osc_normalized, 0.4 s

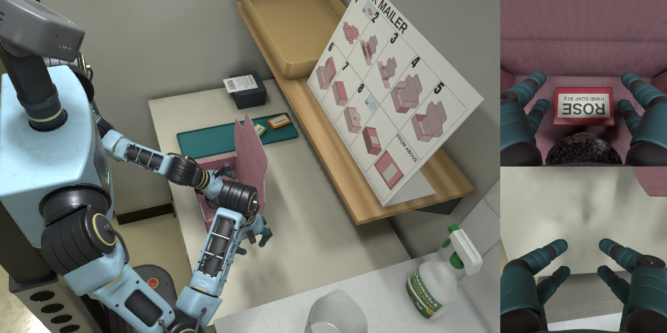R 420 -158 937, 18 2 -98, 98 7 18, 34, tips 18 -25 131, 19 25 131, -19 25 131, -19 -25 131. L 450 72 831, 70 0 -72, 0 -100 0, 84, tips 19 50 131, 19 -50 132, -19 -52 131, -19 52 131. Base. Camera 201 -649 1906, 24 58 -78, 95 -32 6

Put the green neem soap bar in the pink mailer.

[0.000, 0.000, 0.000, 0.000, 0.000, 0.000, 0.38, 0.000, 0.000, 0.000, 0.000, 0.000, 0.000, 0.000, 0.000, 0.000, 0.000, 0.000, 0.000, -0.007, 0.003, 0.072, 0.000, 0.000, 0.000, -0.54, 0.000, 0.000, 0.000, 0.000, 0.000, 0.000, 0.000, 0.000, 0.000, 0.000, 0.000, 0.000, 0.000, 0.000, 0.000]
